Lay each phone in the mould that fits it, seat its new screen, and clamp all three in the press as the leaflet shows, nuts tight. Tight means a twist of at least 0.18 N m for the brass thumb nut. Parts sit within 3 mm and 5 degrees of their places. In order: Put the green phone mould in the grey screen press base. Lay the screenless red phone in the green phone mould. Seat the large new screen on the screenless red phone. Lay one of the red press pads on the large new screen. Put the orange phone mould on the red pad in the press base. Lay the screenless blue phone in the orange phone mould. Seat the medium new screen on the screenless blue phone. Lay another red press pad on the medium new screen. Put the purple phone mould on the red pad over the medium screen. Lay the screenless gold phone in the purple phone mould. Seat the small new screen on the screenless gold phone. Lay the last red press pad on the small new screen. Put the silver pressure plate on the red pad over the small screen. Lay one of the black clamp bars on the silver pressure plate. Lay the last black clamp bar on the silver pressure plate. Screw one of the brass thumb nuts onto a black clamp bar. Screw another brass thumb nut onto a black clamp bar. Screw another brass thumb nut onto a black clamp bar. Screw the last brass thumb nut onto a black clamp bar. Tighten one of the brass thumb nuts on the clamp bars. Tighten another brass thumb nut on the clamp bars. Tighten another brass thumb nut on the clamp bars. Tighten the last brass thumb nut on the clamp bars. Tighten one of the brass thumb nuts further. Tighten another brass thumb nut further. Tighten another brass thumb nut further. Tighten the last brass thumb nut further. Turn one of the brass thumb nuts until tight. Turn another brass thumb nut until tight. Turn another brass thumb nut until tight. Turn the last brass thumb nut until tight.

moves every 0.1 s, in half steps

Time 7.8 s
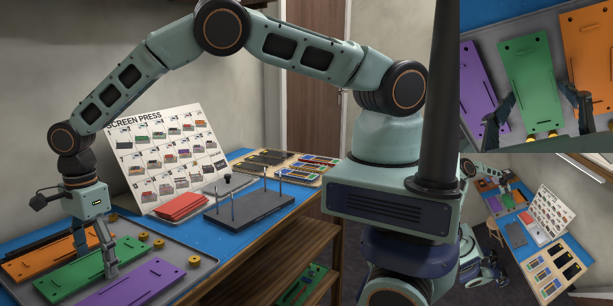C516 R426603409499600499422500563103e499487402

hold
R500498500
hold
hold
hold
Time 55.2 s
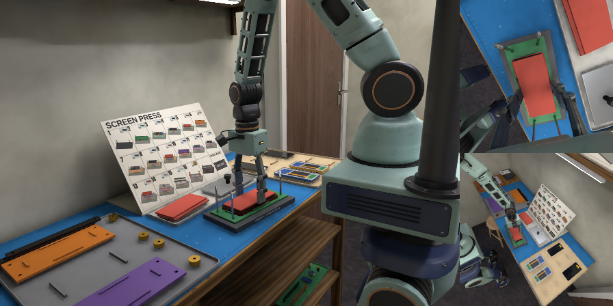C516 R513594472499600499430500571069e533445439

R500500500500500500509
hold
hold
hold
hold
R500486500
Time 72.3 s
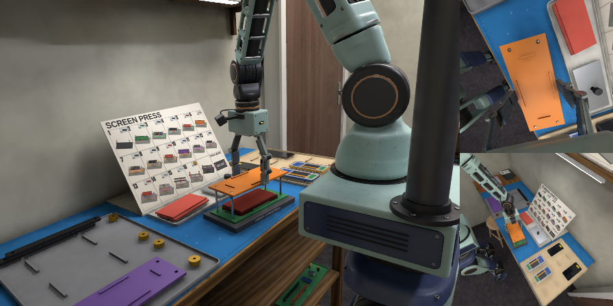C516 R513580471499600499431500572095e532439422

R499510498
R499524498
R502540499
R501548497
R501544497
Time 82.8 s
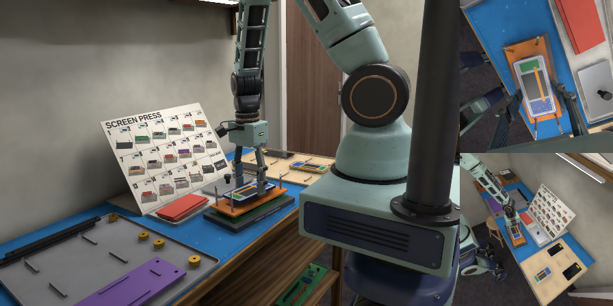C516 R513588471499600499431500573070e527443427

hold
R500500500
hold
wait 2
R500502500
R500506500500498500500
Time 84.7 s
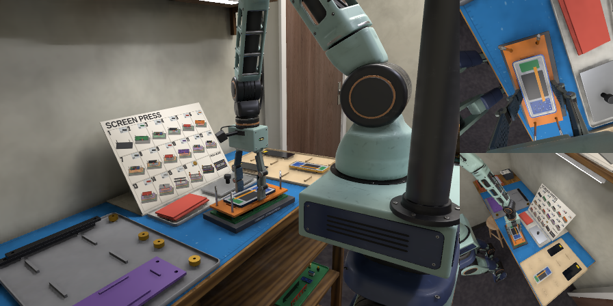C516 R513591471499600499431500572070e525444429

R500500500500500500514
R500500500500500500510
hold
hold
hold
hold
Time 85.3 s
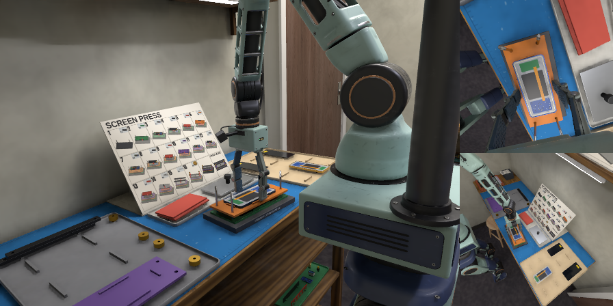C516 R513591471499600499431500572081e525444429

R500490500
R500478500500498500496
R500456500500490500500
R502440504500482500500
R502434513500474500500
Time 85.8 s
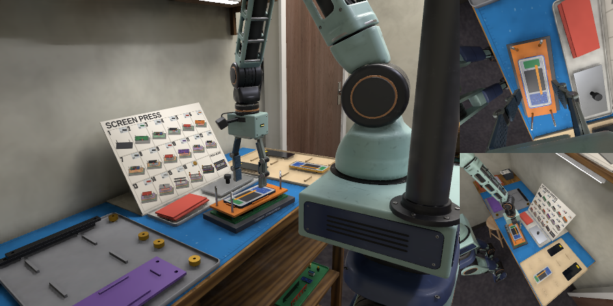C516 R513582472499600499426500567077e531440424

R502442526500468500500
R498456546499466498500
R497470560499468498500
R493484575500468500500
R493494584500468500500
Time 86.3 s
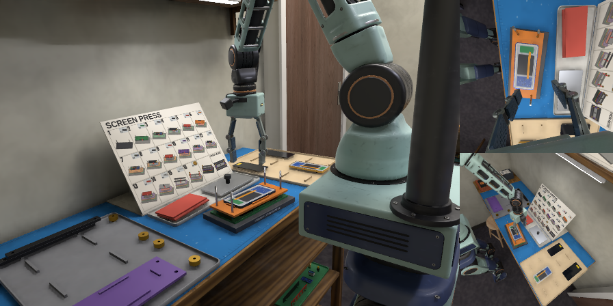C516 R512571485499600499409500541077e535439426

R493502580500470500500
R493504571500474500500
R494502550503480501500
R497500530503488501500
R497500513
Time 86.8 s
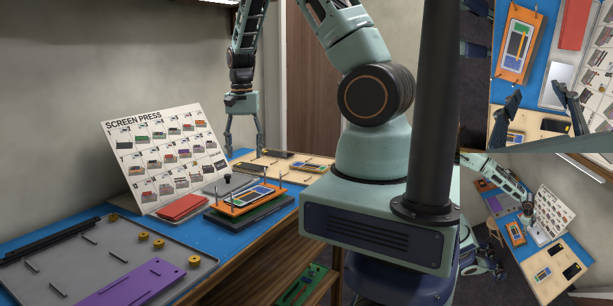C516 R510572502500600498402500521077e531444437

hold
R500500500500500500500
hold
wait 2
B500497500
B500492500
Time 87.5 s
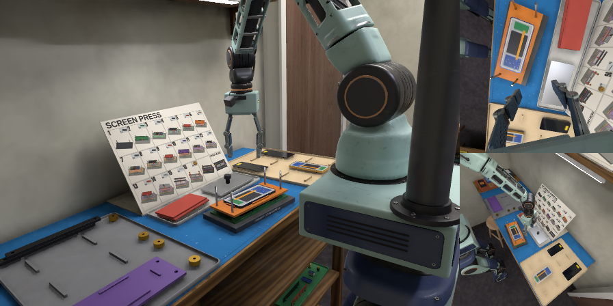C516 R510572502500600499402500521077e531444437

B500486500
B500480500
B499475500
B499471500
B499468500
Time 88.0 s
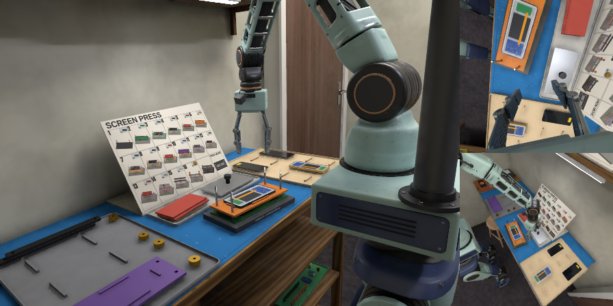C516 R518572512500600499402500521077e538444446

B500466500
B500465499
B500464499
B499465500
B499467500
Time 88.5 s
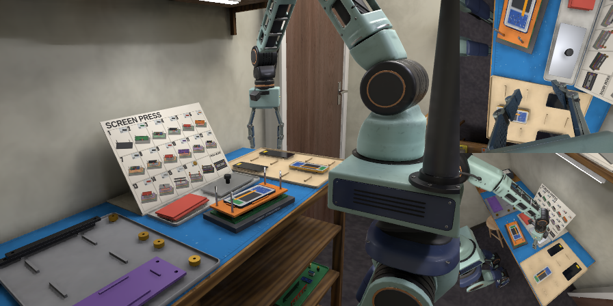C516 R530572528500600498402500521077e550444461

B499469500
B500473500
B500477500
B500482500
B500488500
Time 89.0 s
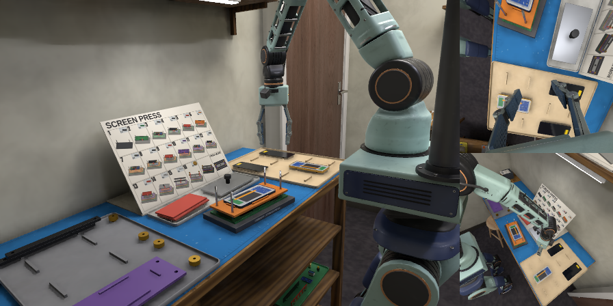C516 R538572538499600498402500521077e559444472

B500494500
hold
hold
hold
hold
hold
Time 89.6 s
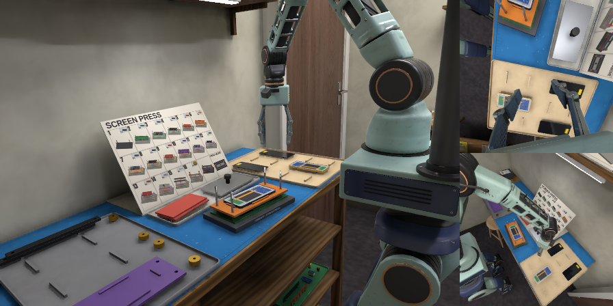C516 R538572538500600498402500521077e560444473

R502500513500496500500
R505498527500490500500
R508500552500482500500
R511500571500474500500
R513500588500468500500
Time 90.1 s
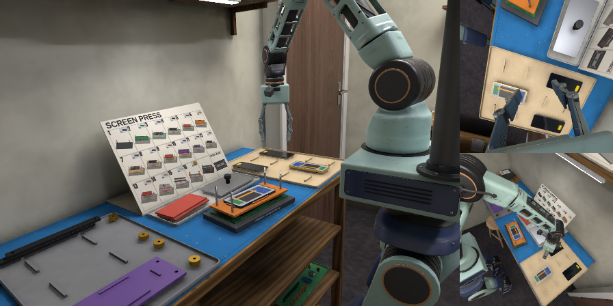C516 R540572548500600498400500508077e560448480

R515500597500464500500
R515500602500464500500
R514498605501464502500
R514498605501462502500
R515502602503462501500
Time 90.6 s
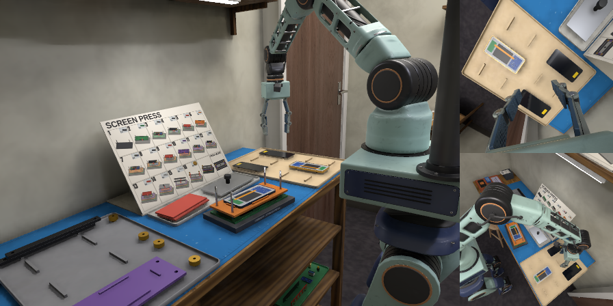C516 R543571576501600497404500474077e562462498

R512508595503464501500
R510514587503464501500
R511526575503464501500
R510538560503464501500
R508554547502464499500
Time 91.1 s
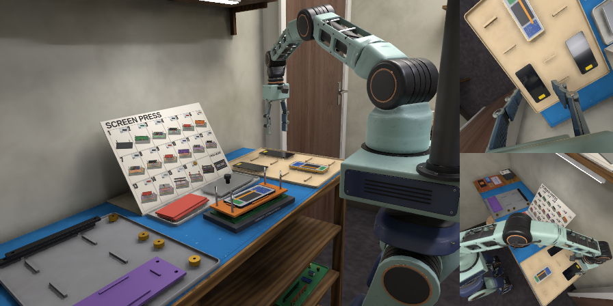C516 R546577597501600498418500442077e567482514

R504568534502466499500
R503576519503468501500
R500572509501470502500
R500552504501482502500
R497532504503494501500
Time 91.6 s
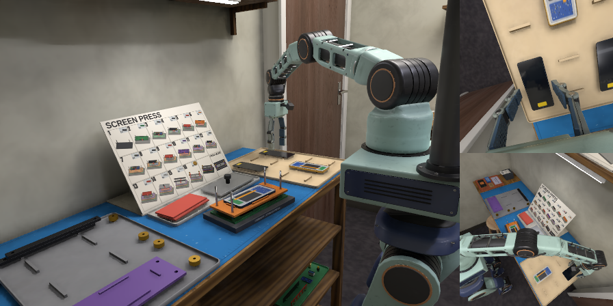C516 R546594602501600498437499422077e568497520

R498516501502498499500
R498508501
hold
hold
R502500499
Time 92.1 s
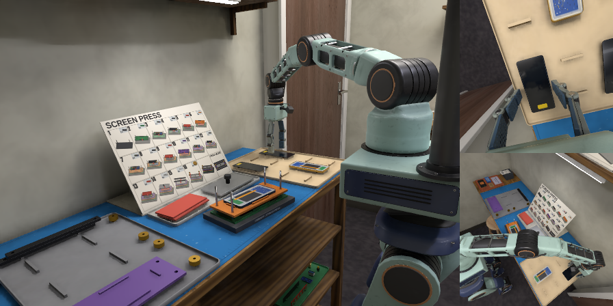C516 R546597602502600499438500422077e568499520

hold
hold
hold
R499504498
R498510496
R499514498501500502500
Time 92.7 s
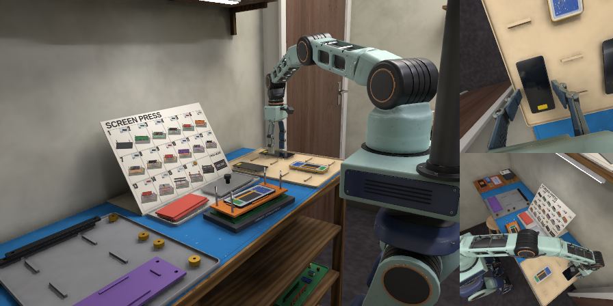C516 R546598602502600499438500422077e568498520

R500514500
R501512502
R498510501
R498506501
hold
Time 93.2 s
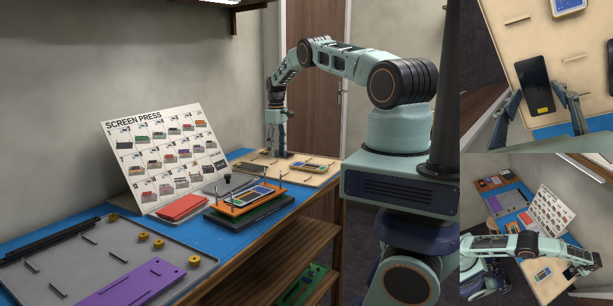C516 R546601602501600499438500422077e568500521

R500500500500500500485
hold
hold
hold
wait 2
R500500500500500500492
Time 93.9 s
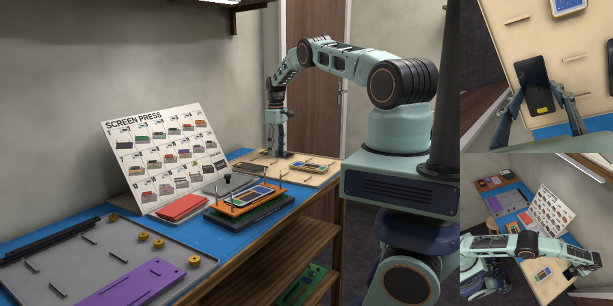C516 R546601602501600499438500422067e568500521

hold
hold
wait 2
R500488500
R500472500500502500500
R501444497500510500500
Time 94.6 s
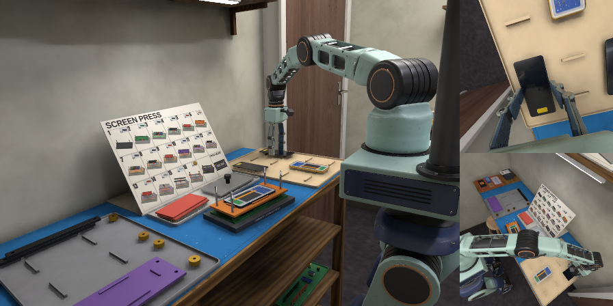C516 R546599602501600499437500422067e568498520

R501424493500520500500
R498412483500530500500
R495412471497534499500
R489426456497536499500
R484444441499536498500
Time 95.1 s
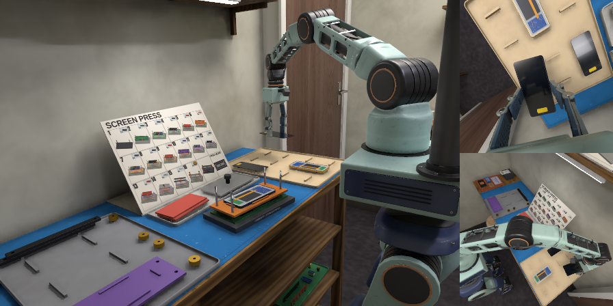C516 R545577596501600499418500442067e566480513

R478462426499536498500
R474474412498536501500
R473486406498534501500
R473492402497532499500
R471498398497532499500
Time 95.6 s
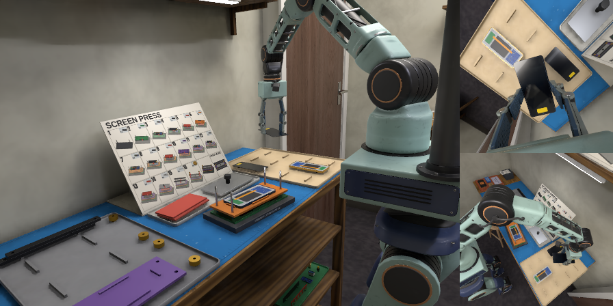C516 R540570576500600499405500469067e562460496

R470500396499532498500
R470500396499532498500
R471500398497532499500
R471502398498532501500
R471502398498532501500
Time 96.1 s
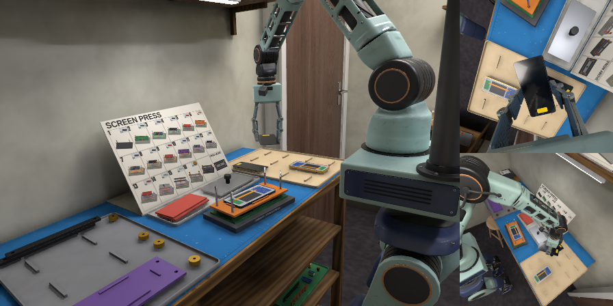C516 R532571545500600499400500502067e558448478

R470500396497532499500
R470498396497532499500
R472498395499530498500
R475498396500530500500
R472500395498532501500
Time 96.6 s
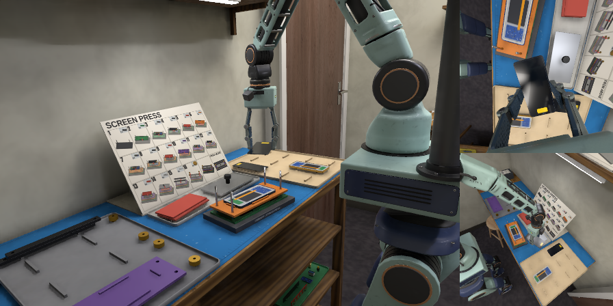C516 R524570517499600499405500531067e559440460

R472502395498532501500
R471504398497532499500
R471504398497532499500
R472502400498532501500
R475502401500532500500
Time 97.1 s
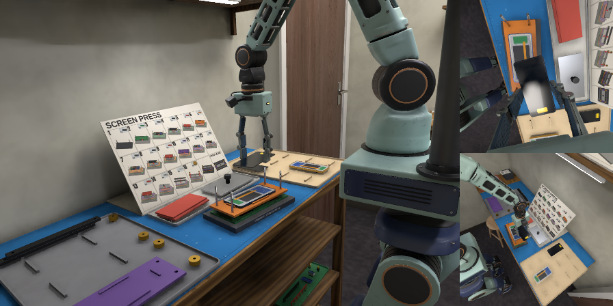C516 R518571491499600499417500556067e561436447

R478518411498530501500
R478540428498524501500e468512471
R486560458497514499500
R495568480
R499552494
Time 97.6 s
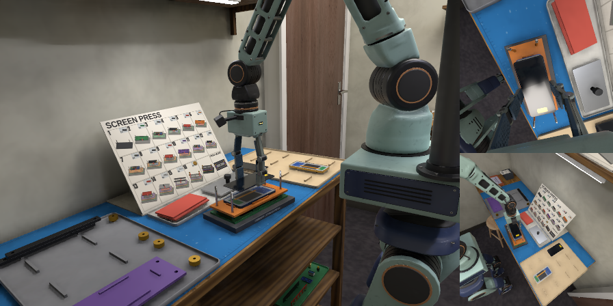C516 R513583472500600499430501572067e551441441

R500530500
R499514498
R502508499
R502504499
hold
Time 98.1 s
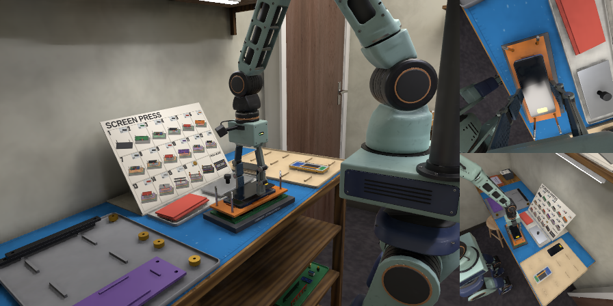C516 R513588472499600499430500572067e548443442

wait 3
R499502498
R499506498
R499508498501502502500
R499508498
R499506498500500500500
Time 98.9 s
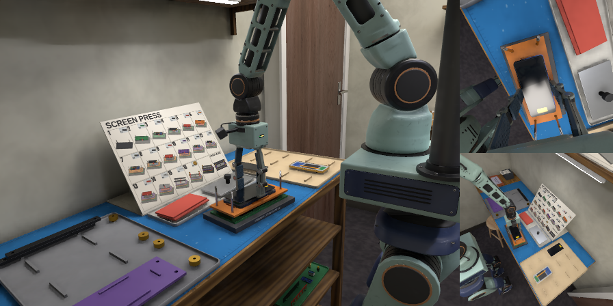C516 R513589471498600499431500572067e547443443

R500506500
R500506500
R500508500
R500500500
hold
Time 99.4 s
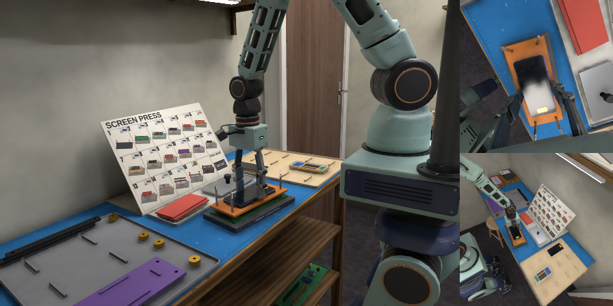C516 R513590471499600499431500572067e546444443

hold
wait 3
R500498500
R500498500500500500514
R500498500500500500507
hold
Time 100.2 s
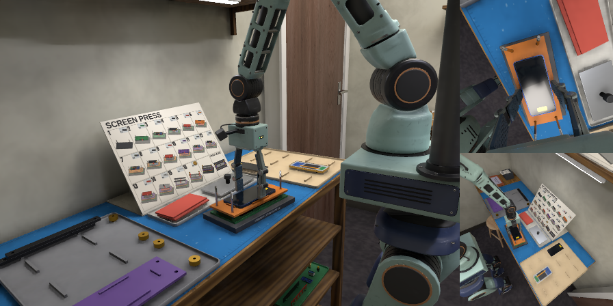C516 R513590471499600499431500572073e546444443

hold
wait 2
R500494500
R501488502500500500464
hold
R500496500
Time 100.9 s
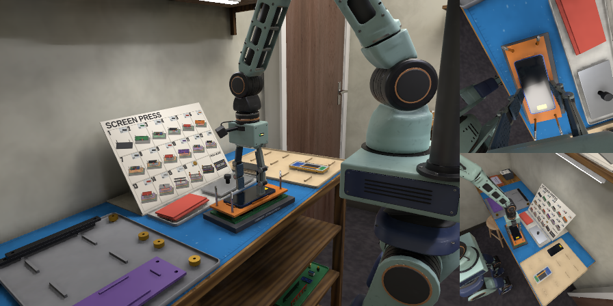C516 R513588471499600499431500572060e547443442

hold
R500502500
R500506500
R499508498
R499508498
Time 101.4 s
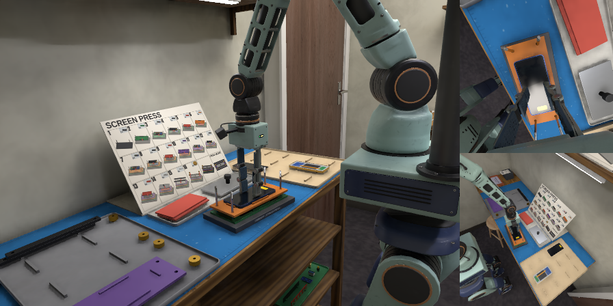C516 R513589471499600499431500572038e547443443

R500506500
R500504500
R500504496
hold
R500504496
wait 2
R500504500
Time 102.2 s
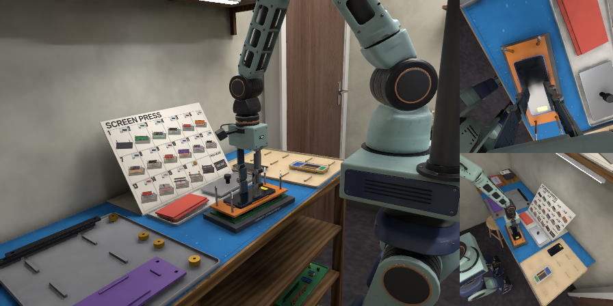C516 R513590471499600499431500572038e546443442

R501504502
R501504506
R502504508
R501504506
hold
